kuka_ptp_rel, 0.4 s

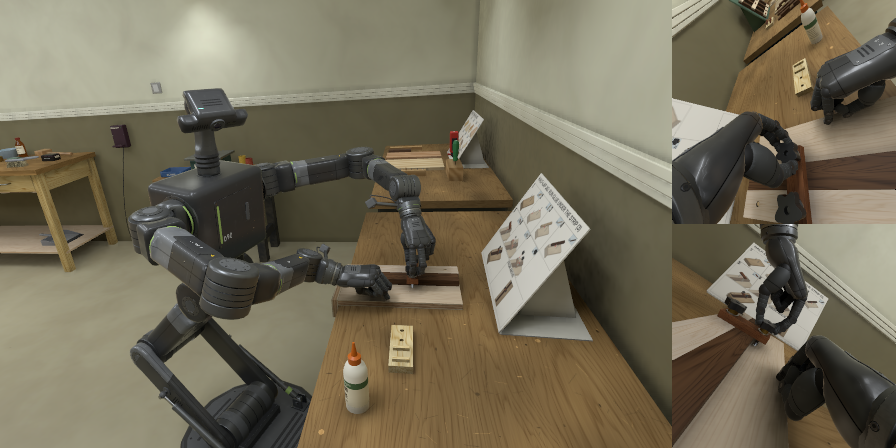R joints 89 21 -110 114 1 -71 108, 507 51 885, 49 25 -84, 81 23 54, 0, tips 21 44 80, 17 51 125, 6 44 75, -10 40 67, -23 39 60. L joints 99 44 -95 91 98 -51 -8, 557 136 935, 0 0 -100, -60 80 -1, 22, tips 19 -29 124, 24 -67 125, 4 -65 125, -10 -43 56, -22 -41 51. Torso joints 247. Base. Camera 853 -821 1466, -44 82 -37, 89 45 -7

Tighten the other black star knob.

R: PTP_REL {A1 -0.31, A2 -0.07, A3 -0.16, A4 -0.24, A5 -0.29, A6 0.12, A7 0.16}
L: PTP_REL {A1 -4.85, A2 -5.59, A3 6.79, A4 -14.50, A5 16.80, A6 -14.50, A7 -38.89}
L: GRIP(6.9)
SET_torso({t1 2.0})
